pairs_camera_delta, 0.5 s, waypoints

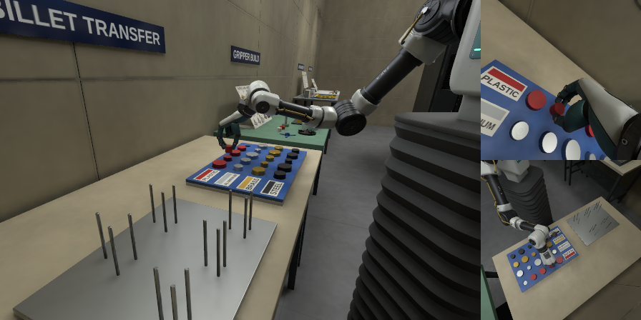R -43 -53 908, -2 94 34, -91 -16 38, 20, tips 15 29 124, 24 64 125, 6 64 124, -10 43 56, -22 42 51. Base. Camera 339, 3 -94 -34

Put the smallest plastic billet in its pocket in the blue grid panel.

position x=+40 y=-41 z=+115 rotation rx=-0.3 ry=+8.7 rz=+3.3 grip=-15 thumb thumb_x=+2 thumb_y=+23 thumb_z=-7 index index_x=-2 index_y=-11 index_z=-3 middle middle_x=+0 middle_y=-10 middle_z=-4 ring ring_x=+0 ring_y=+0 ring_z=+0 little little_x=+0 little_y=+0 little_z=+0 | base forward=+0 left=+0 turn_left=+0.0
